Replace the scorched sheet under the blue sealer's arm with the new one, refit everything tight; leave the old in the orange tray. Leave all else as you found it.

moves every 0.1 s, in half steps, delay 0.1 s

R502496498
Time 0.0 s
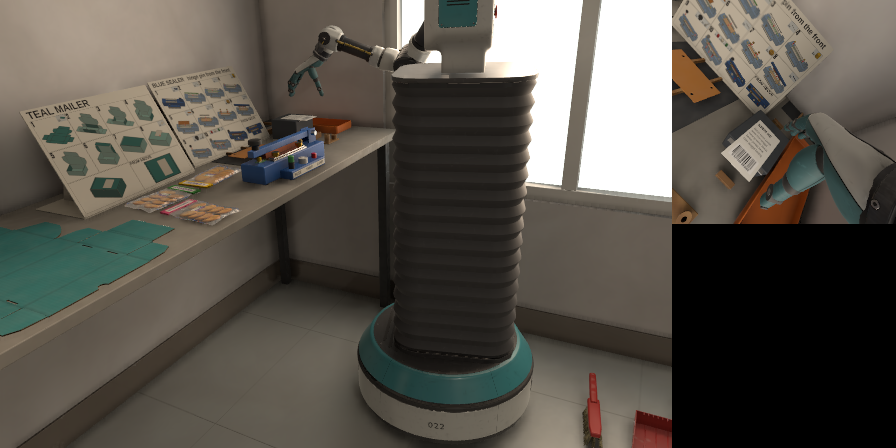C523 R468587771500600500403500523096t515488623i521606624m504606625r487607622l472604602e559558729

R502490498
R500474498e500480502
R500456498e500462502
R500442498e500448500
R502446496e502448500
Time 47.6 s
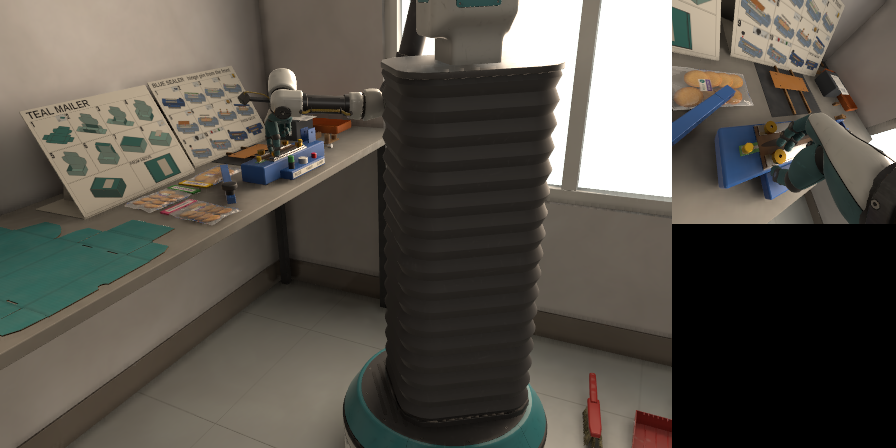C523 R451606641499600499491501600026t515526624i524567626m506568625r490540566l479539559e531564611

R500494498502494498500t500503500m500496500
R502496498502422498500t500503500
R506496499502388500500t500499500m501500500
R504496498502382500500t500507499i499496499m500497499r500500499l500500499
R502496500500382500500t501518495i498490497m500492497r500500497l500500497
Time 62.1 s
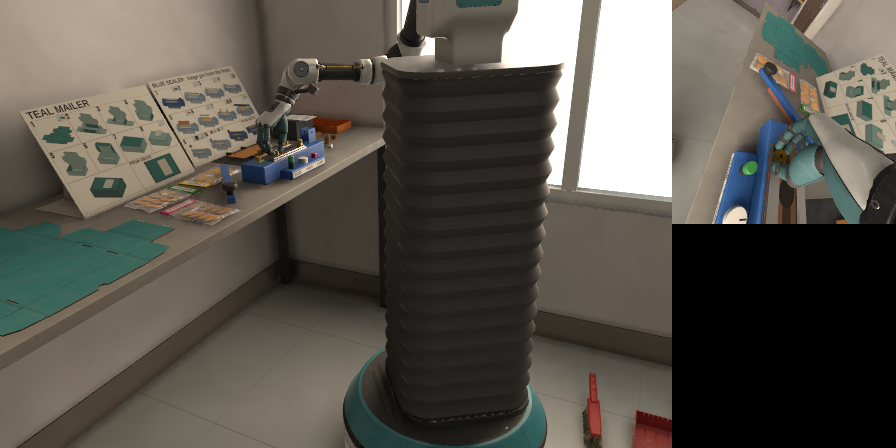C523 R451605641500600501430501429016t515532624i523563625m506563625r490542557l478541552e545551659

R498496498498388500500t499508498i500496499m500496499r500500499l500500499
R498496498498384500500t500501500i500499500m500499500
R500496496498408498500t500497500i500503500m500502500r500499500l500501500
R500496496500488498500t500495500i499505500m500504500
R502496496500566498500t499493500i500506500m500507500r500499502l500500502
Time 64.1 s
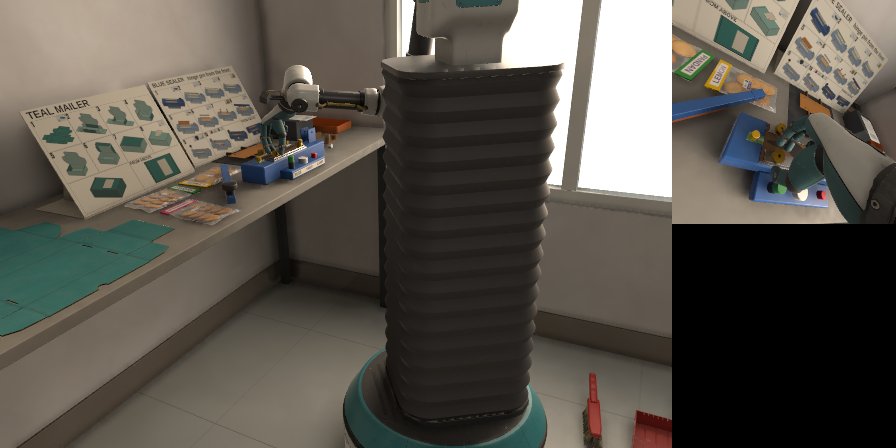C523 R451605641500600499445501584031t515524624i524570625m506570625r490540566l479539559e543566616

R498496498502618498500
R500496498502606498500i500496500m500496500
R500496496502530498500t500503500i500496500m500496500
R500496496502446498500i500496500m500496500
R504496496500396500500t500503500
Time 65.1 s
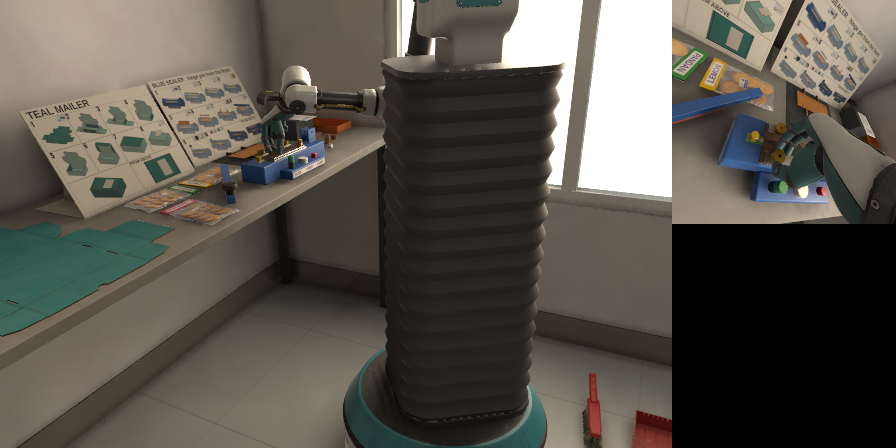C523 R451605641501600500419501559013t516532623i523562625m505559623r490540564l479540558e552565628

R498496498500386502500t502525490i498485495r500500497l500500498
R498496496500390500500t501521493i498487496m500492497r500500497l500500498
R498496496498394500500t501518494i498489497m500493497r500500497l500500498
R500496496498398500500t500513496i499491497m500495498r500500497l500501498
R500496496498402500500t500509498i499494498m500497499l500501498
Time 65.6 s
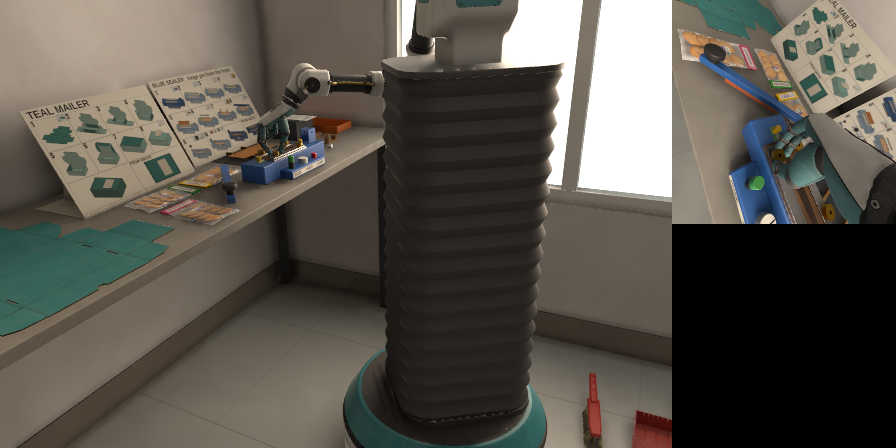C523 R450605641500600501405501468013t515532624i524562625m506559624r490540560l479540554e552554654

R500498496498402500500t500505499i499495499m500499500r500501497l500501498
R502498496498400500500t501504499i499496499l500501498
R502496498498396500500t501504499i499497499m501500500
R502498498498392498500t501503499m501500500r500501500
R502498498500386498500t500501500i500499500m500499500l500500501
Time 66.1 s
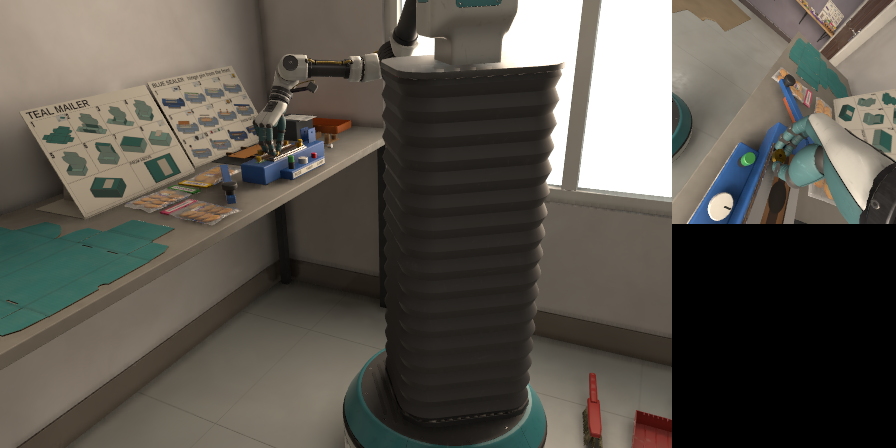C523 R450605641500600501462500407015t515531624i524563625m506560625r490541557l478542551e533549656

R502496498500392500500t500498500i500501500m499500500r500500501
R502496498500462500500t500496500i500503500m499503500
R502498498500548498500t500494500i500506500m500507500r500499501l500499501
R506496501500600500500t500494500i500506500m501508500r500498503l500500502
R506494501500614502500t500497500i500504500r500498503l501498505
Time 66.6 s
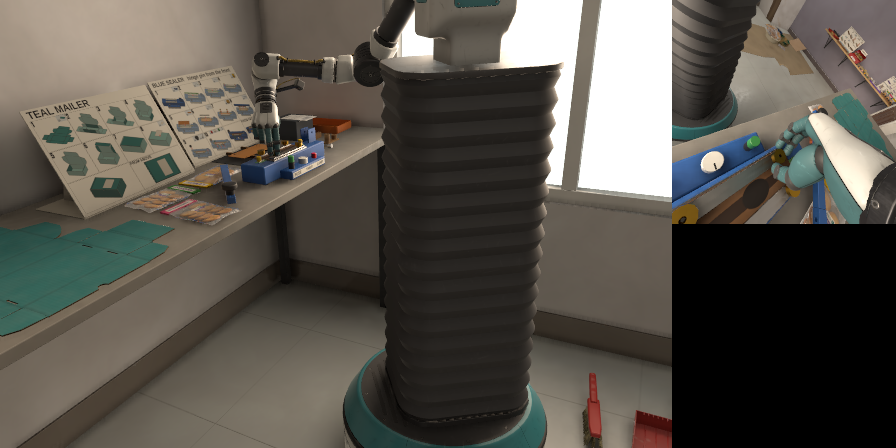C523 R450606641501600501490501401025t515526624i524567625m506565625r491541558l478541553e530549655

R502494498500610502500i500501500r500500505l500499503
R499494494500604502500l500500503
R497496492500602502500r500501503l500500502
R497496494500600502500r500500502
R498494496500600504500r500500502
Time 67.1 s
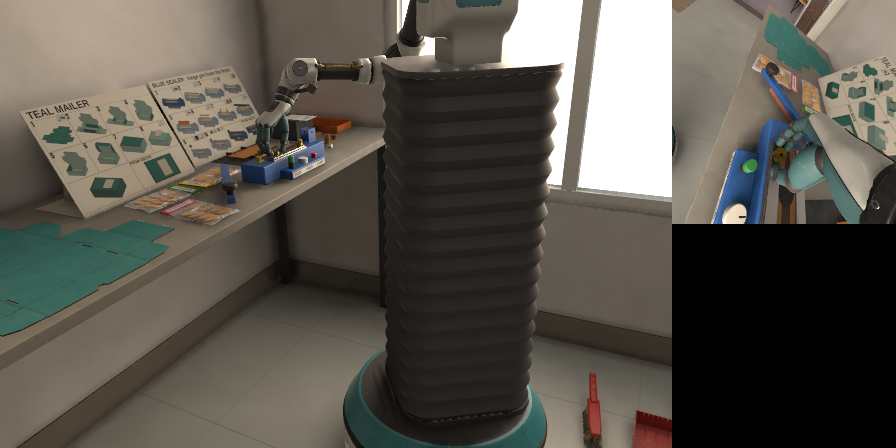C523 R451606641502600500415502447030t515524624i524569625m507569625r491540564l478540558e550553656

R498494496500602504500l500500501
R498496496502606502500
R498496498502612500500
R498494498502616500500l501499501
R496494498502620502500
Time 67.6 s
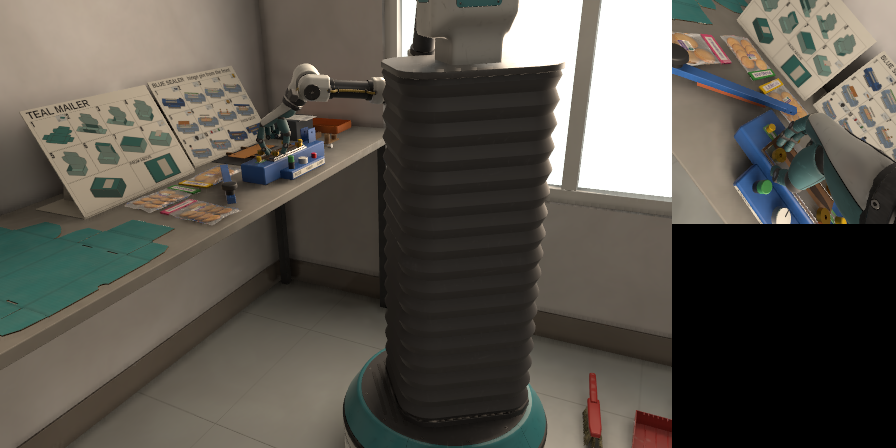C523 R451606641501600499406501533030t515524624i524569625m507569625r491540565l478540559e553565631

R496496496504620502500
R498496496504620500500
R498494496502618500500t500502501i500496500m500498501
R498494498502618500500t500504501i500495500m500496501
R498494500502616500500t500504500
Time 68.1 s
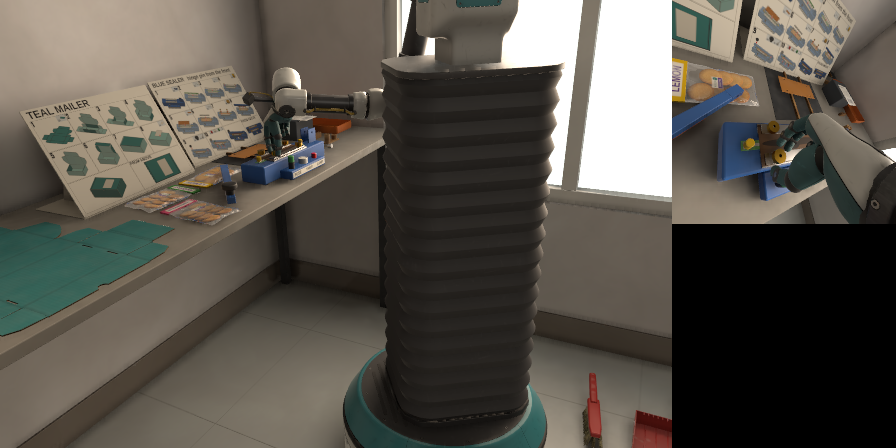C523 R451606641500600499479501598028t515525624i524568626m507568625r491540566l479539560e534565612

R498492500502582500500t500508498i499496499m500496499l500500499
R498492498502540500500t500502500i500499500m500499500l500501500
Rl500501500
Ri500501500l500500501
hold
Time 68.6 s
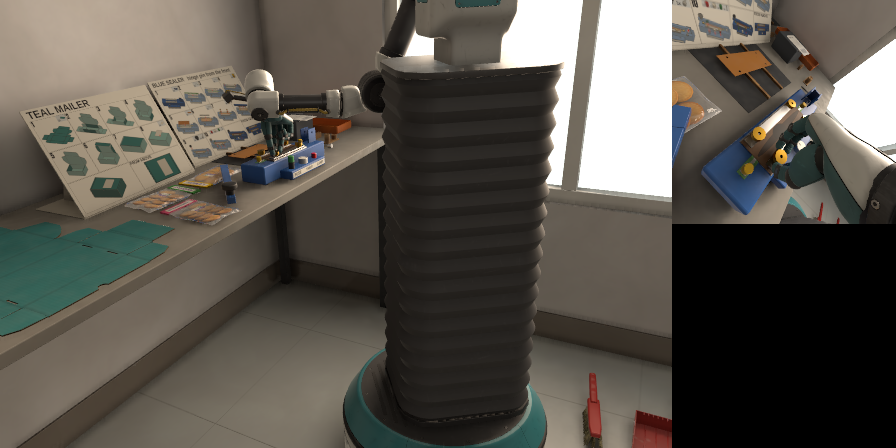C523 R450605641500600500526500597021t515529625i524564625m507565626r491540566l479540559e524561610

R502496500500484500500t500503499i500499500m500498499l500499500
R500498500500442500500t501510497i500496499m500495498r499500499l500500498
R502498500500404500500t501517495i499492498m499492497r499500497
R504496498500384500500t502524492i498489497m499490496l501500497
R504496500502382502500t501523492m499490496r500500497l501501497
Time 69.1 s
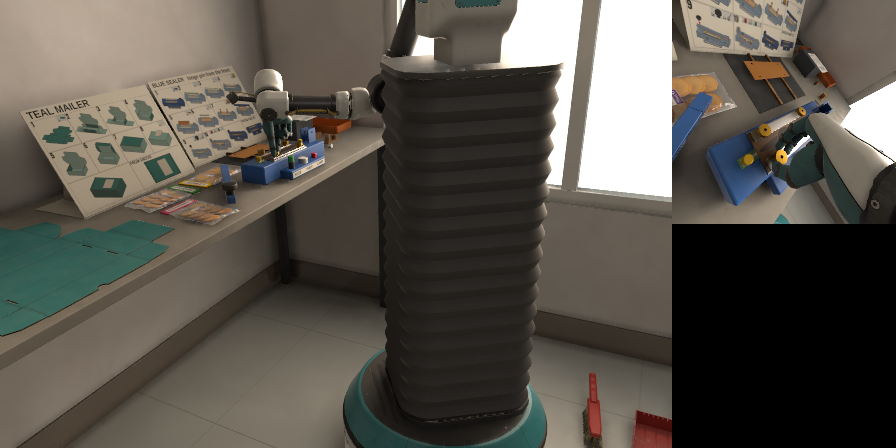C523 R450605641501600499482501598015t516532624i523561624m506562624r490540564l479539558e538565613

R502496500502382502500t500521492r500500497
R502496502500382502500t499518494i499493498m500493498l501500498
R500496502500380502500t497514495i500494498m501495498r500500497l500500498
R500496502500380502500t496511497i500496499m501497499l500500498
R500496500500386502500t496508497i500497499m501498499r500501497l500500498
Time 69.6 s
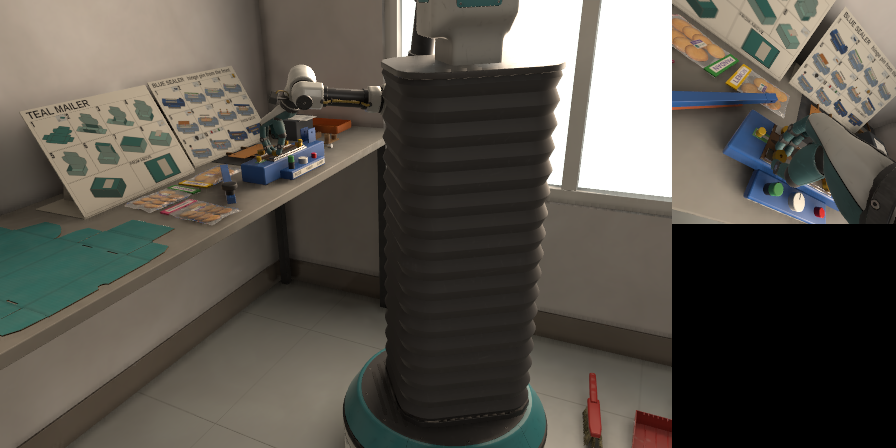C523 R451605641501600500407501536014t518532624i524561625m506561625r490540560l479540554e554563635

R500496500500390500500t495506498i499499499m500499499l500501498
R500496500500396500500t495504499m500499500
R498496500498398500500t496504499r500502500
R498496498498402500500t498508498i499495499m500496499
R498496498498402500500t500511497i499494499m500495498r500501499
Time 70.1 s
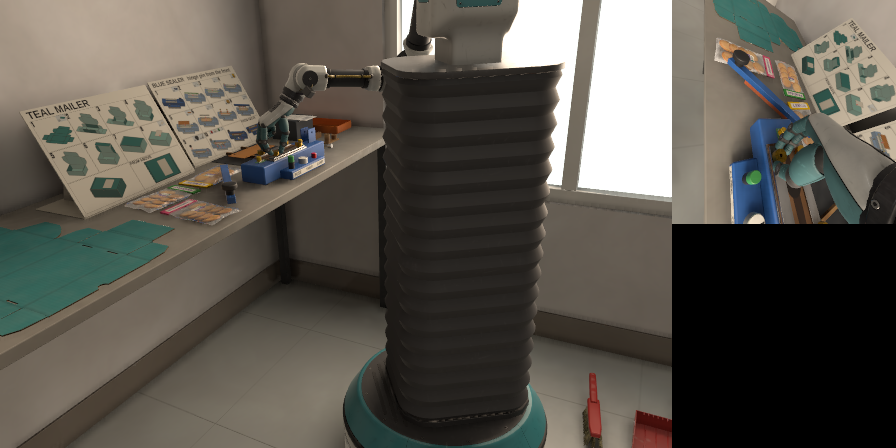C523 R451605641501600501414501449016t514532624i524562625m506562625r490542558l478541552e548552658

R500498500498398500500r500501499l500501499
R500498500498392500500t500509497
R500498498498388500500t500506498i499497499m500497499
R500498498498386498500t500501500i500499500m500499500l500499501
R500496496498408498500t500498500i500501500m500501500r500499501
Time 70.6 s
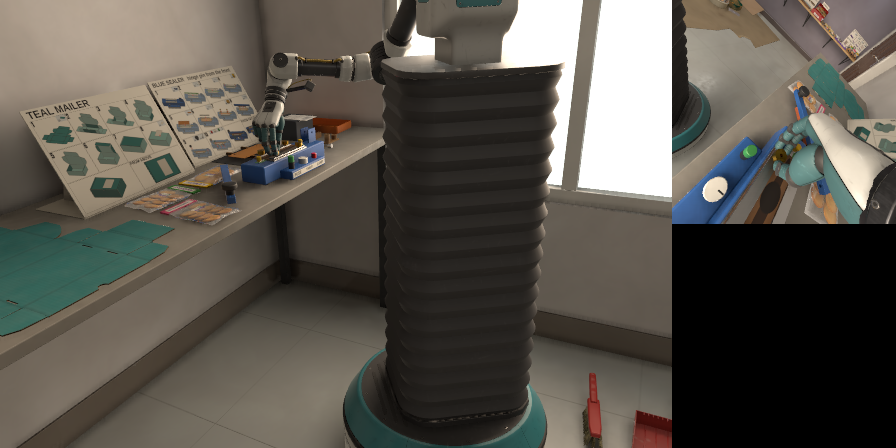C523 R451605641499600501487501401015t514532624i524562625m506562625r490543557l478542551e526549653

R500496496498488498500t500496500i500503500m500503500
R502498498500566500500t499493500i500506500m500506500r500499501
R504496500500606500500t500494500i500507500m500506500r500500502l501498502
R506494499500612500500r500497504l501498503
R502494496500608500500t501498500i500501500r500499506l501499505
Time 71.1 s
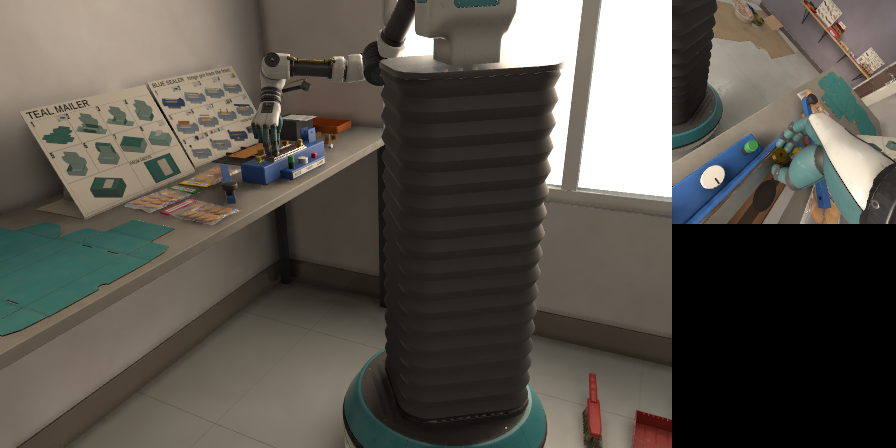C523 R450606642500600501465501406029t514525624i524569625m506568625r490542559l478540553e537549658

R501496494500602502500
R499496494500600502500r500501503
R499496494500598502500r500500502l500500502
R498496496500600502500
R498498496500604502500r500500502l500500502
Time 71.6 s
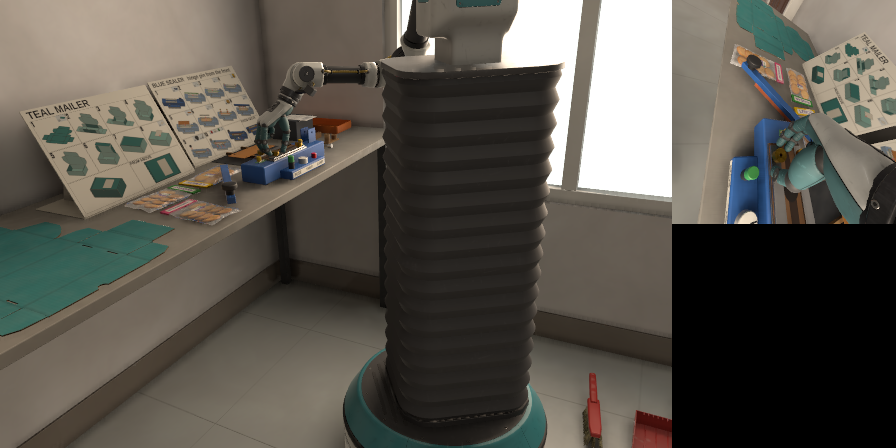C523 R451605641501600500406501466030t515524624i524569625m506569625r490541565l479539558e553556652

R498498498502608502500
R498498498502612500500
R498498496502618500500
R498498496502620500500
R498498496502620498500
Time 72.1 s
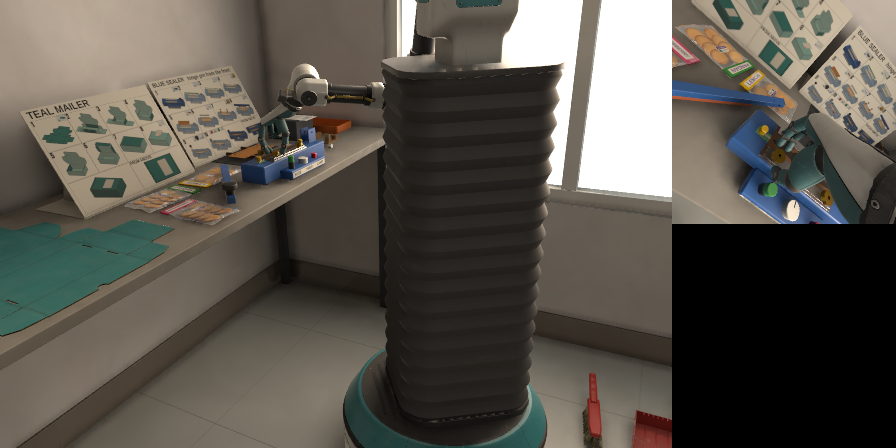C523 R451605641500600499412501548030t515524624i524569625m506569625r490541566l479539560e552565629

R498496498502618498500
R498496498502620498500t500504500i500495500m500496500
R500496496502620498500
R500496496502598498500t500504500i500495500m500496500
R500494496502520500500t500504500i500496500m500496500
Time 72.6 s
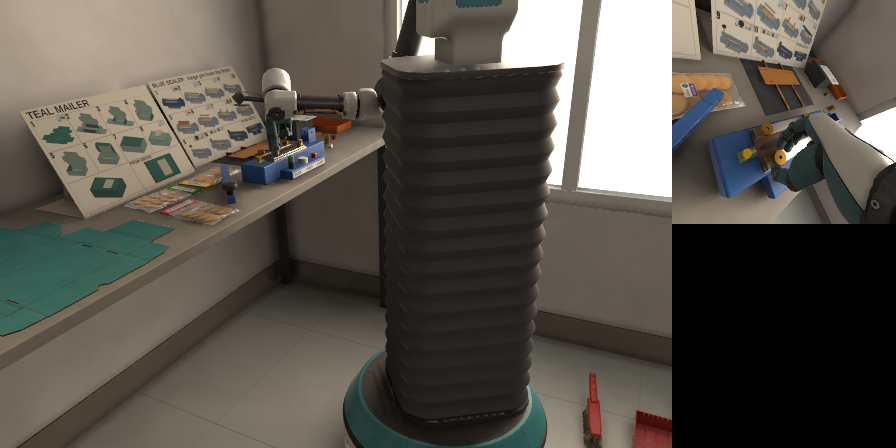C523 R451605641500600499504501600023t515527624i524565625m506566625r490541566l479539560e528563610

R500496498500440500500
R504496498500394500500t500499500i500499500m500501500
R504494500500382500500t501510497i499495498m500496498r500500498l500500499
R502496498502380500500t502521493i498490496m500491496r500500497l501500497
R500496498502382502500t503529489i498486495m499487495
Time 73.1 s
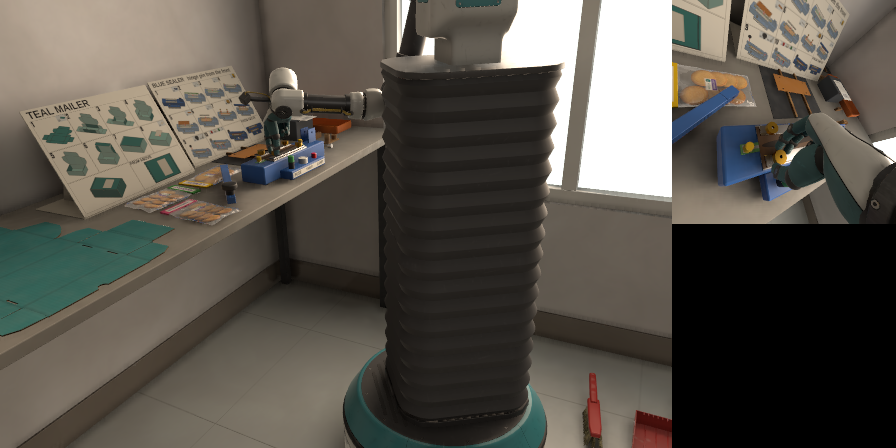C523 R451605641501600499448501585017t516530624i524562625m506562624r490541565l479539559e545566618

R498496498500382502500i498485495r500500497
R498496498500382502500i498484494r499500497l501500497
R498494498498388502500t502524491i497485495m500492497
R500496498498392500500t501519494i498489497m501495498r500500497
R500496498498398500500t500514495i498491497m501496498r500501497l500500498
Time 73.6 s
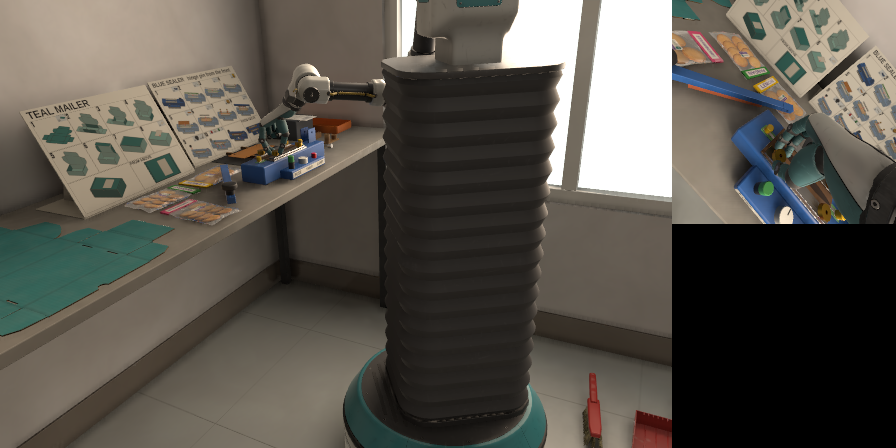C523 R451605641500600500401500512013t516532623i524561625m505559623r490541561l479539555e555562640

R500496498500400500500t500510497i499492498m501498499l500500498
R500496498498402500500t499506498i499494498m500499499r500501497l500500498
R500496498498402500500t500504499i499495498m500499500l500501498
R500496498498400500500t500504499r500501498
R500496498498394500500t500507499i498493498m500497500
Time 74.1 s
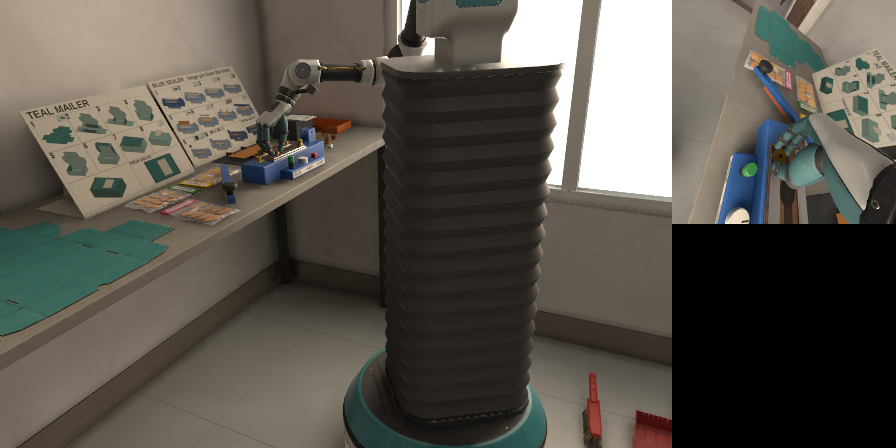C523 R451605641500600501432501427015t515531624i524562625m506561624r490542557l479540552e543550659

R500498498498390498500t501513496i498490497m500495498r499501499l500501500
R500498498498386498500t501514496i498489497m500494498
R502496498500386498500t501512496i498490497m500495498l500501500
R502494498498422498500t501510497m500496498l500501499
R502496498498464498500t501509498i499493498m500497499
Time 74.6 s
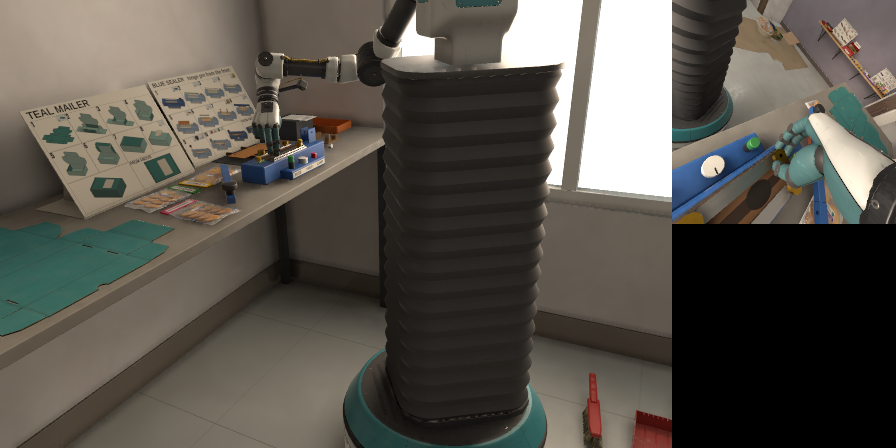C523 R450605641499600500518500402014t515532624i524562625m506560624r490543556l478541551e518549647

Rt501509498i499492498
Rm500498499
Rt500508498i499494498
R502494498t500505498i499495498m500499499
R502488498t500503499i499496499
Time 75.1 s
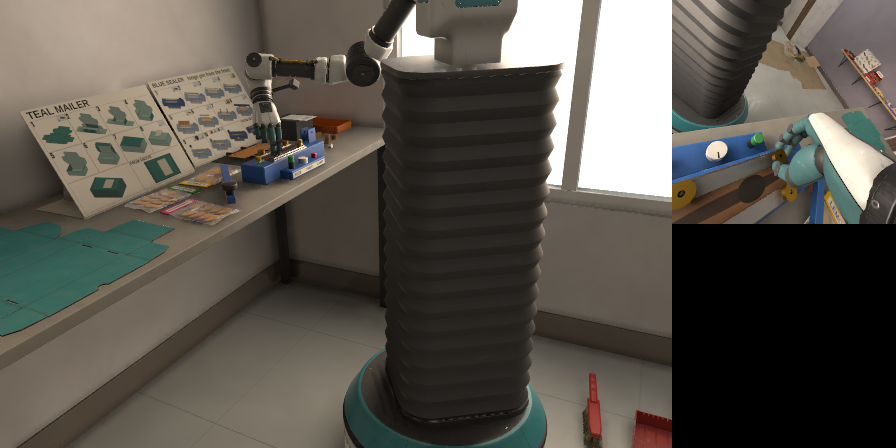C523 R450605641500600499525499403015t515531624i524562626m506561624r490543556l478542551e517548646

R502480498i499495499m500499500r500500501l501500501
R502468498t501508498i499493498m500498499
R502464498t501510497i499492497m500497499
R502468498t500498501i501504500m500502501r500498507l501498506
R500476498t499494502i501506502m500503502r500498506
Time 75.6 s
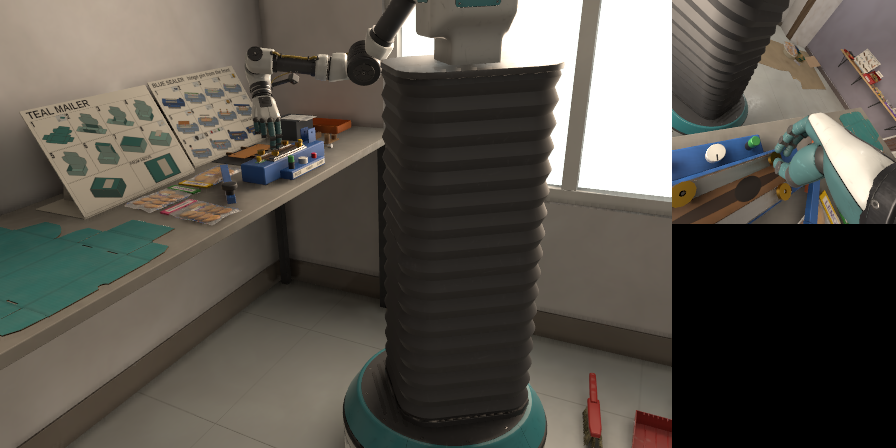C523 R451600641500600500525500403003t516539622i523555623m506559623r490542557l478542552e518547649

R500486498
Ri500502501r500500502
R502496498r500500502l500500502
hold
Rr500500502
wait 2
Rl500499501
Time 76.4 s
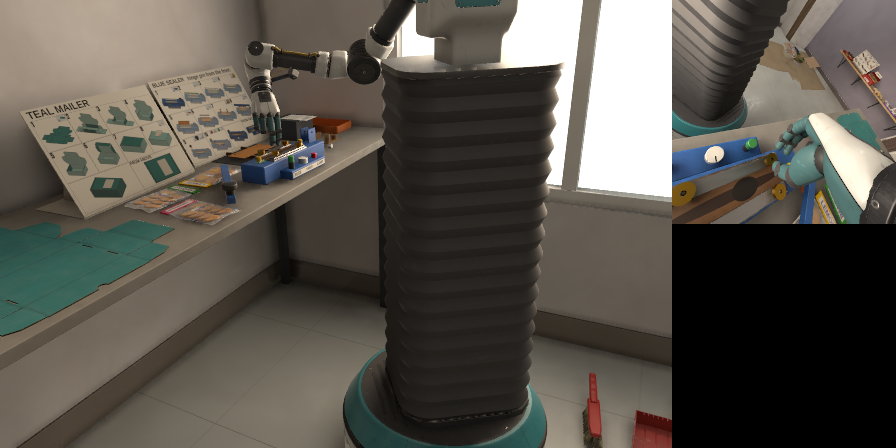C523 R450598641500600499525499403015t515531624i524562625m506562625r490541566l478539560e518547649

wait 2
R502496498502514500500t500489500i500511500m500511500
R502496498502532500500
R504494498500552500500
R504494498500566502500
R504494498500582502500
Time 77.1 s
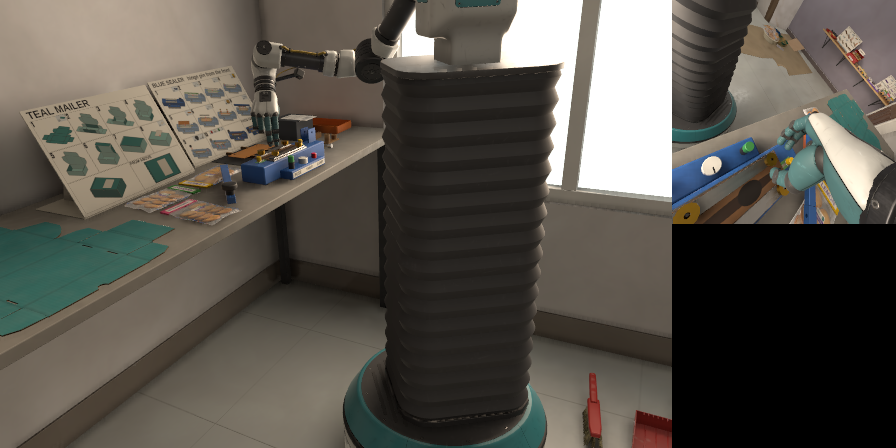C523 R451598641500600501494501400037t515521624i524573625m506573625r490541566l478539560e527547656

R502492498500594500500
R502492498500598500500
R500492496500600502500
R501494494500598502500
R500494496500596502500
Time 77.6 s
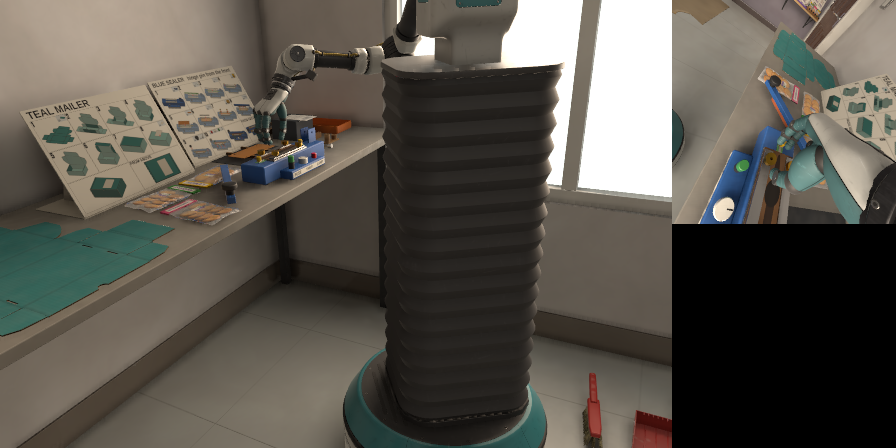C523 R451596641501600500423501437037t515520624i524573625m506573625r490541566l478539560e547547664

R500494496500596502500
R498494498502600502500
R498494498502602502500
R500494498502602500500
R500494496502602500500
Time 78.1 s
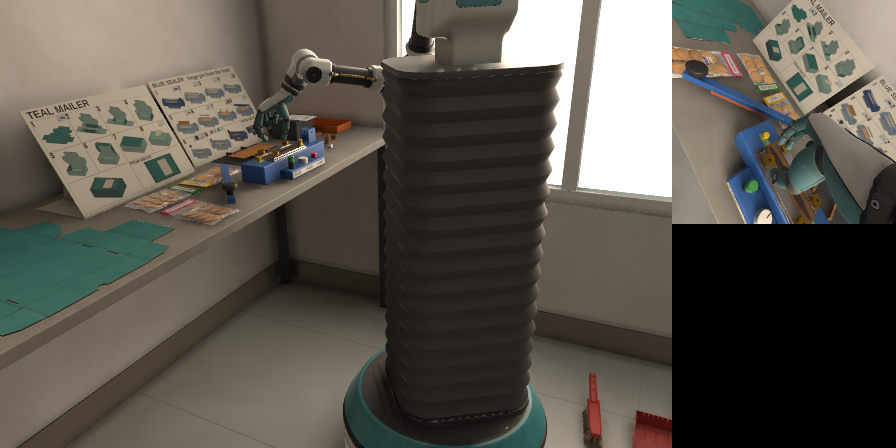C523 R451595641500600499401500516037t515520624i524573625m506573625r490541566l478539560e554560643

R498494496502602498500
R498494498502600498500
R500494498502600498500
R500494498502600498500
R500494496502600498500
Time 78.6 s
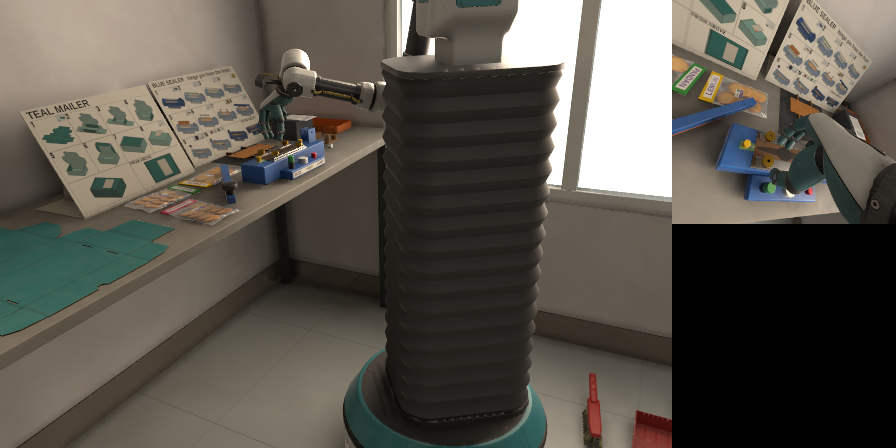C523 R451595641500600499448501585037t515520624i524573625m506573625r490541566l478539560e542566618

R500492496502592498500
R500492496502584498500
R500494498502570498500
R500496498500558498500
R502502498500544498500
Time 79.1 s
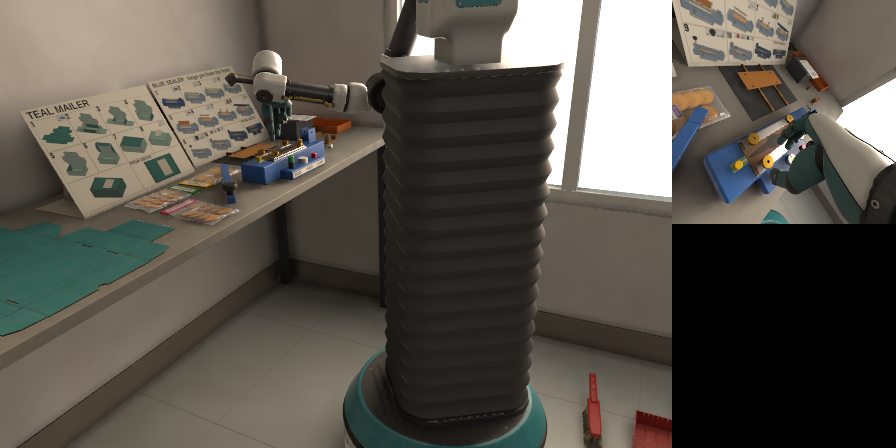C523 R451594641500600500512500599037t515520624i524573625m506573625r490541566l478539560e526562610

R502508498500532498500
R502516498500518500500
R502518498500508500500
R502514498
hold
